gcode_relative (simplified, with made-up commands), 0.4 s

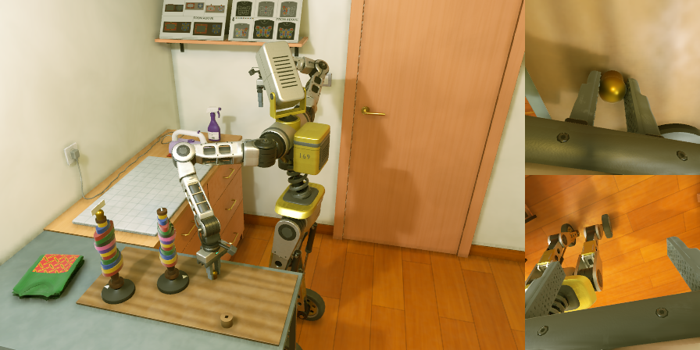R 273 -297 1256, 0 0 -100, 0 -100 0, 110. L 120 529 869, 0 0 -100, 23 97 0, 27. Base. Camera -535 1504 1894, 37 -80 -47, -91 -41 -2

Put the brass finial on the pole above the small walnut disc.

T2 G91 G1 X-1.2 Y7.7 Z39.9 A0.0 B0.0 C11.2 S0.0
